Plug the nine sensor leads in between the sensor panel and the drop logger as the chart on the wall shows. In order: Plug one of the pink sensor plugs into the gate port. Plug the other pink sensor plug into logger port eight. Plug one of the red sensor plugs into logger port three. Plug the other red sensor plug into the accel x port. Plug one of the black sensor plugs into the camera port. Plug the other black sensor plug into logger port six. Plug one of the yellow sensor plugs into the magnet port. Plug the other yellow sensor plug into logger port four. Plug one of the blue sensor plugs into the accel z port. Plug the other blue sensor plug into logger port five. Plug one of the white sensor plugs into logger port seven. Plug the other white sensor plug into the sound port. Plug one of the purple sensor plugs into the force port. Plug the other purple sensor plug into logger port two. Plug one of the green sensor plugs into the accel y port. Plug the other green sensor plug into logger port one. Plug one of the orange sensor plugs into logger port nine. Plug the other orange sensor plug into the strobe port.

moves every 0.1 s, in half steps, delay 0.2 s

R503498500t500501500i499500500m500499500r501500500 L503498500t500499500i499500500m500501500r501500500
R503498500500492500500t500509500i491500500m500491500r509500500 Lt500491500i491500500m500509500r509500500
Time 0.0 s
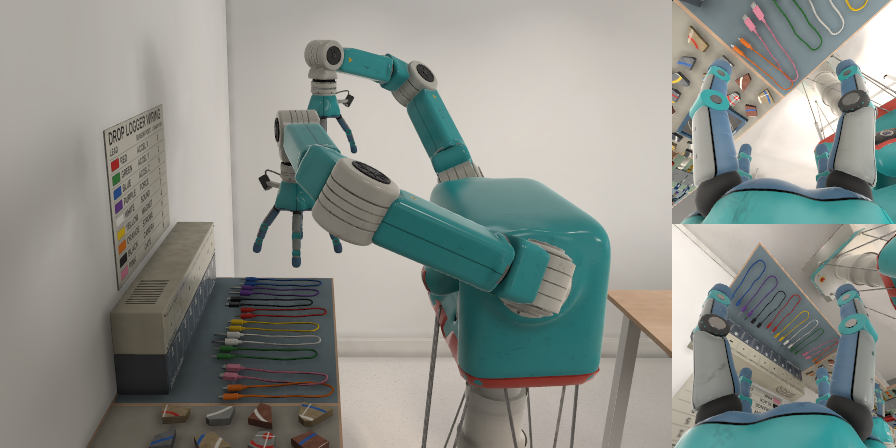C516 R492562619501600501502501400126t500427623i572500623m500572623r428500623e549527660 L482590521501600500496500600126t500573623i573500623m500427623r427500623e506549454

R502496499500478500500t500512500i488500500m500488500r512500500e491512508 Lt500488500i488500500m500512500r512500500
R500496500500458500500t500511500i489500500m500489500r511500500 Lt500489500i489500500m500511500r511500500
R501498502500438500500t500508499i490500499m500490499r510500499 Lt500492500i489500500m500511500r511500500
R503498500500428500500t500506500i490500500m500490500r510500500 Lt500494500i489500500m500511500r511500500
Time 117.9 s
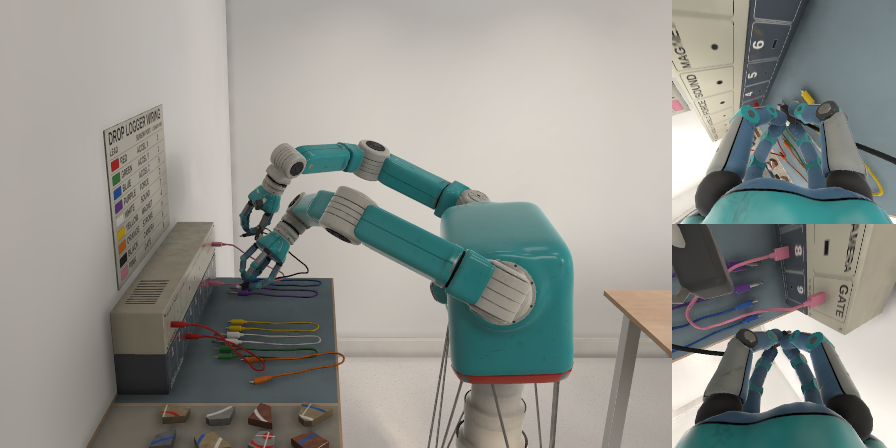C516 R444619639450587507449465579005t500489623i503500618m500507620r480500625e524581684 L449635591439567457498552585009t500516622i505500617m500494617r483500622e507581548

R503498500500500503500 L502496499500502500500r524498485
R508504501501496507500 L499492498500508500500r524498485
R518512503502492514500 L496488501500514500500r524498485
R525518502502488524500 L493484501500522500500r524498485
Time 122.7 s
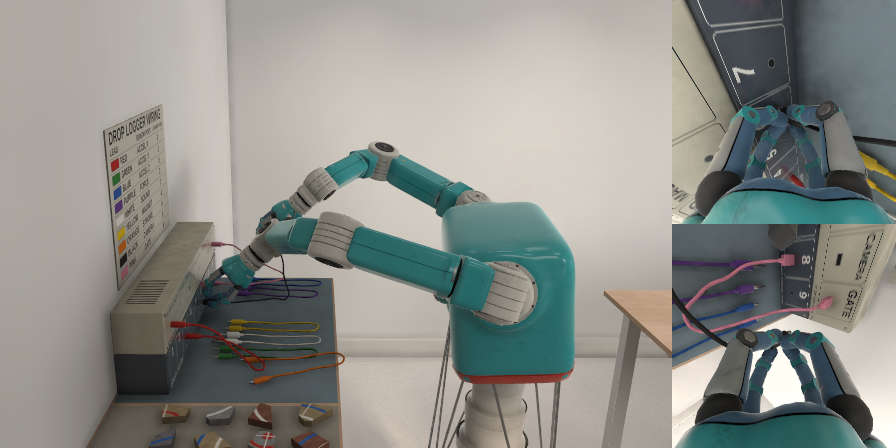C516 R452626640428569499450449570005t500489623i503500618m500507620r480500625e532584700 L426647592427568494550559563005t500513620i504500615m500494616r482500622e500591536

hold
hold
hold
L484496493503500503500
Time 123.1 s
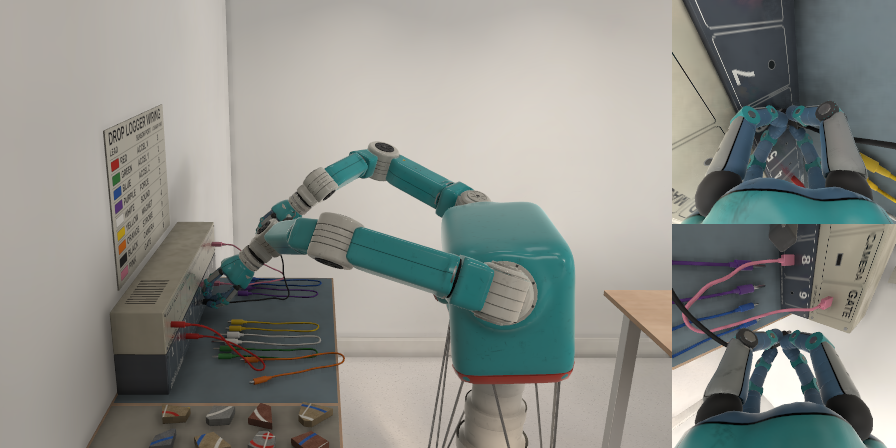C516 R452626640428569499450449570005t500489623i503500618m500507620r480500625e532584700 L426647593427568494551559562005t500513619i504500615m500494616r482500622e500591536

L486494493505500503500
L491494492508500504500
L494494492508498504500
L495494494
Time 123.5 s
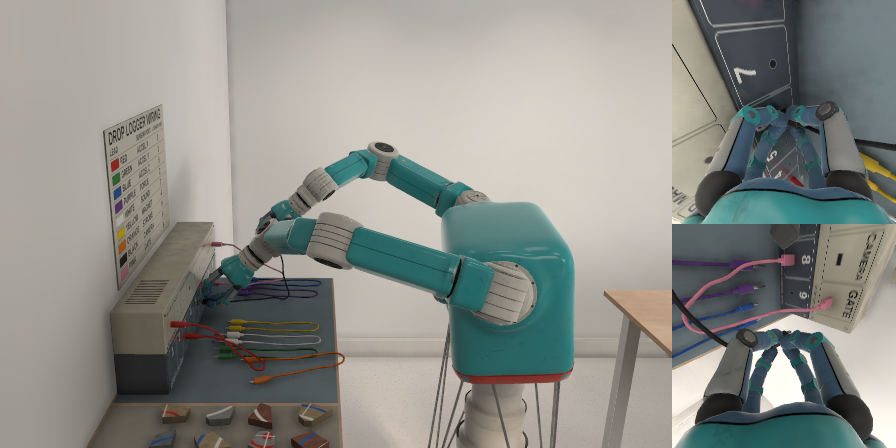C516 R451626640428569499450449570005t500489623i503500618m500507620r480500625e532584700 L426647592427568496551557564005t500513619i504500615m500494616r482500622e500590534

L493494495
L488496495497500503500
L482500494491500502500
hold
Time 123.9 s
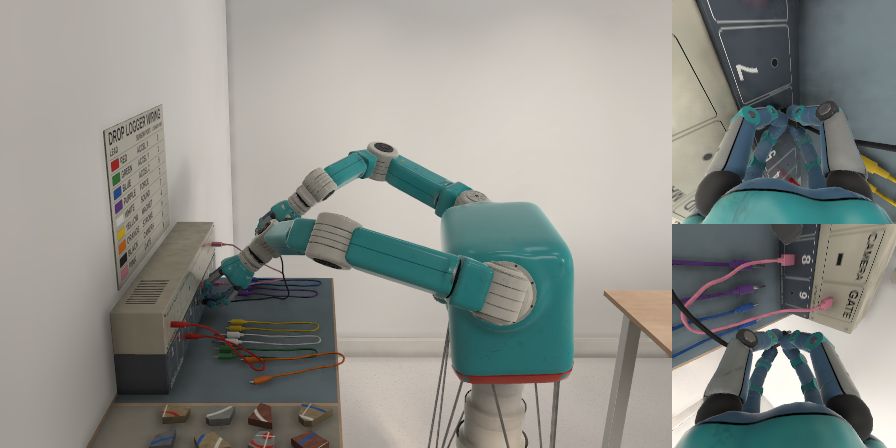C516 R451626640428569499450449570005t500489623i503500618m500507620r480500625e532584700 L426647592427568497550557565005t500513620i504500615m500494616r482500622e499590534

L481498493
hold
hold
hold
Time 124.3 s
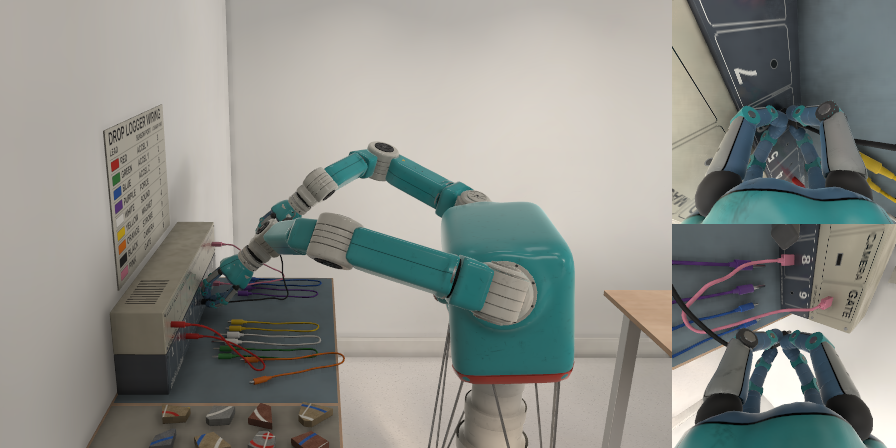C516 R452626640428569499450449570005t500489623i503500618m500507620r480500625e532584700 L425647592427568495551559563005t500513619i504500615m500494616r482500622e500591536

hold
L495498497t500479486i479500482m500522482r536500474
L500496500t500492496i492500495m500509495r514500494
L502496499498500501500t500501500i501500500m500499500r500500501
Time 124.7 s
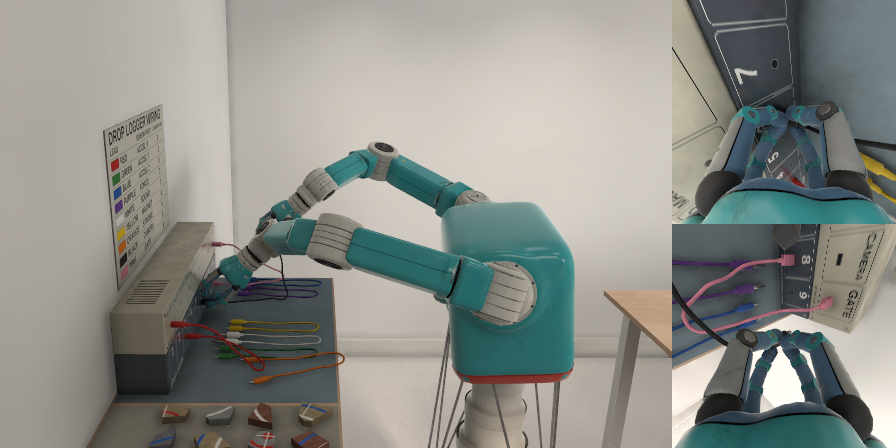C516 R451626640428569499450449570005t500489623i503500618m500507620r480500625e532584700 L425647592427568495550559563005t500513619i504500615m500494616r482500622e500591536

L502498499t500502500i502500500m500498500r499500500
Lt500503499i503500499m500498499r498500499
R500494497 L504498499t500503500i502500500m500498500r498500499
R490484485 L514488501t500502500m500499500
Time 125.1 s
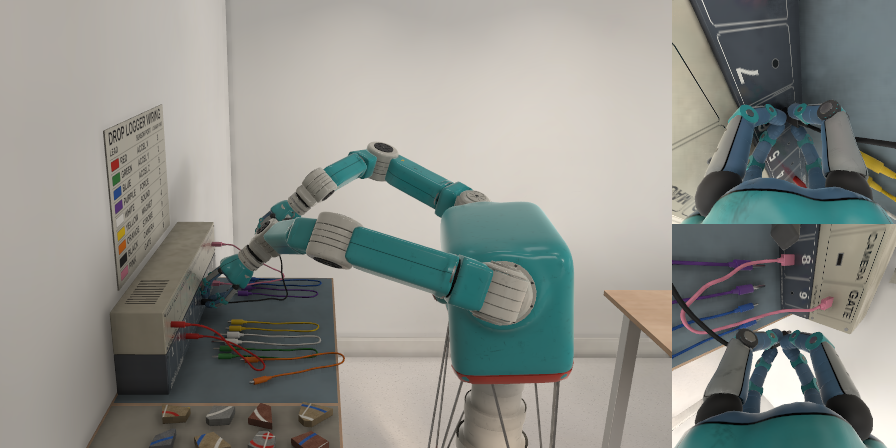C516 R451626640428569499450449570005t500489623i503500618m500507620r480500625e532584700 L425647592426568494550560562011t500515620i506500617m500491617r479500623e500590536

R478472468 L526474499i501500500m500499500
R467472449 L535466489501498502500
R457480440 L540466476504498502500t500501501i507500503m500494502r499500500
R453490435 L542470451507498502500t500504502i511500505m500491504
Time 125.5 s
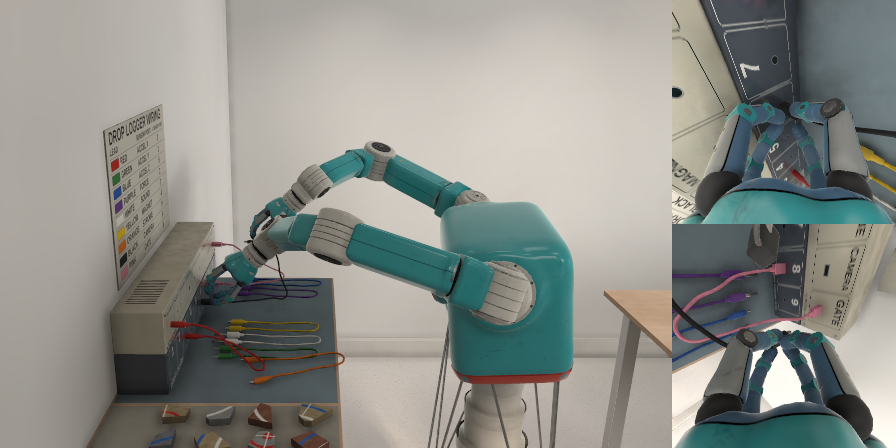C516 R446622633428569499450449570005t500489623i503500618m500507620r480500625e527583693 L430643592426567494549560563015t500518620i508500616m500490617r478500622e500586533

R455496441500500503500 L543470430508496504500t500505503i513500506m500489505r498500501e511452423
R460504463 L543468427508496504500t500505502i510500504m500491504e515456422
R466508487 L544464434507496502500i507500502m500493502
R470514499500500500500 L545466430507496502500i504500501m500496501
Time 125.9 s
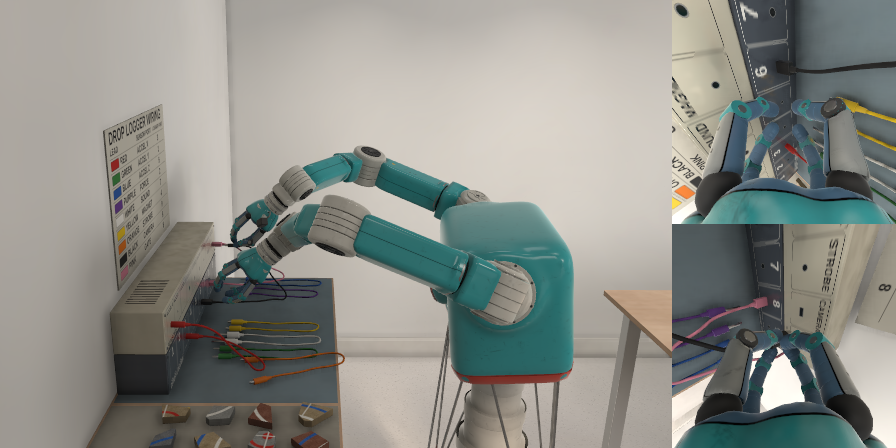C516 R436622622428569499450449570005t500489623i503500618m500507620r480500625e520585679 L439637578425566496547557567029t500522623i520500622m500480622r476500623e503576517

R479514500 L546470427508496504500t500501500
R489506499 L534478445505496503500i502500501m500499501
L521486469503498500500m500499501
L511494488
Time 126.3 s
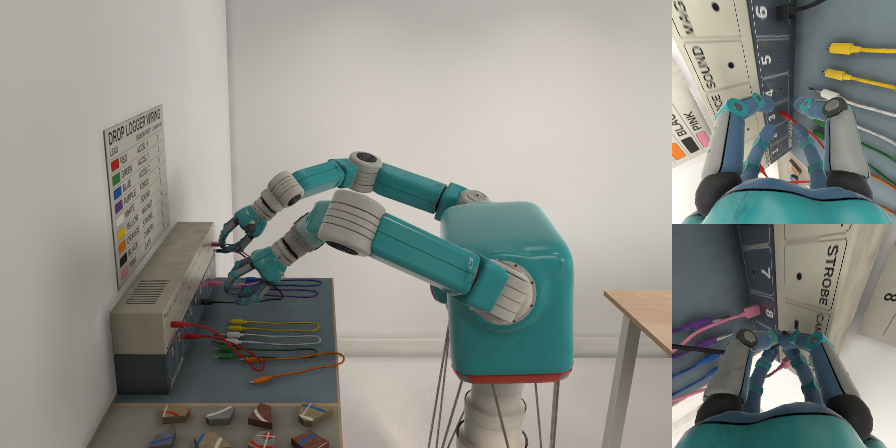C516 R431625621428569499450449570005t500489623i503500618m500507620r480500625e518587676 L448631564423564498544554572034t500524623i524500623m500476623r476500623e508571500

L505496496
hold
hold
R518492500
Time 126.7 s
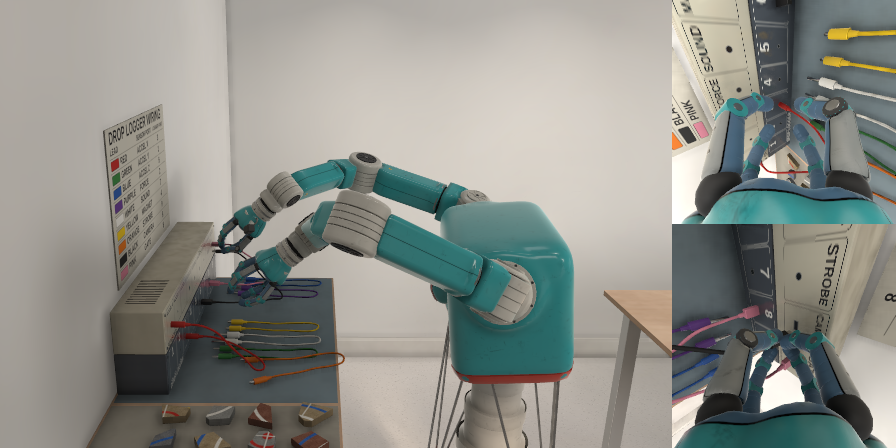C516 R431625621428569499450449570005t500489623i503500618m500507620r480500625e518587676 L449630562424565498544554572035t500524623i524500623m500475623r476500623e508570498

R534488500
R537490500
R535502494
R527532477
